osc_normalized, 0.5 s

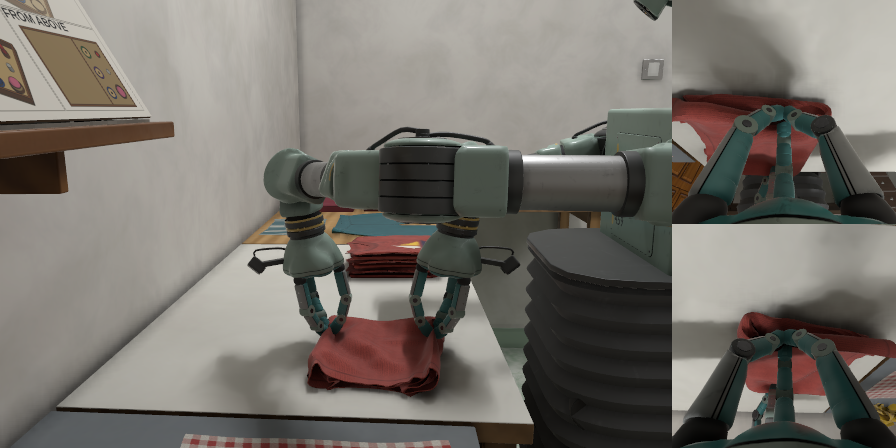R 383 25 41, 17 1 -98, 43 90 8, 0, tips 0 -6 147, 5 3 148, -9 7 148. L 554 13 34, -17 -1 -98, 53 -85 -8, 0, tips 0 5 148, 6 -3 148, -10 -5 148. Base. Camera 425 864 368, 13 -97 -20, -99 -12 -2

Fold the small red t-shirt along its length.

[0.003, -0.077, 0.002, 0.000, 0.000, 0.000, 0.55, 0.000, 0.000, 0.000, 0.000, 0.000, 0.000, 0.000, 0.000, 0.000, 0.002, -0.053, 0.015, 0.003, -0.003, 0.004, 0.50, 0.000, 0.000, 0.000, 0.000, 0.000, 0.000, 0.000, 0.000, 0.000, 0.000, 0.000, 0.000]
